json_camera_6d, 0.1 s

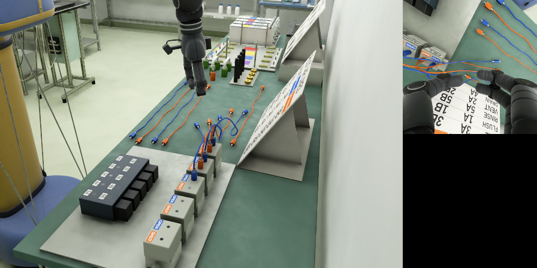R -9 -132 1084, 10 84 54, -19 -51 84, 24, tips 0 -24 159, 15 22 160, -15 22 160. Camera 622, 2 -87 -49
{"arm": {"position": [-0.009, -0.132, 1.084], "rotation": [-0.977, 0.183, -0.107, -0.188, -0.512, 0.838], "gripper": 0.024, "thumb": [0.000, -0.024, 0.159], "index": [0.015, 0.022, 0.160], "middle": [-0.015, 0.022, 0.160]}}

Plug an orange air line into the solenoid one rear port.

{"arm": {"position": [0.002, -0.147, 1.129], "rotation": [-0.826, 0.284, -0.487, -0.564, -0.409, 0.717], "gripper": 0.024, "thumb": [0.000, -0.024, 0.158], "index": [0.015, 0.022, 0.160], "middle": [-0.015, 0.022, 0.160]}}
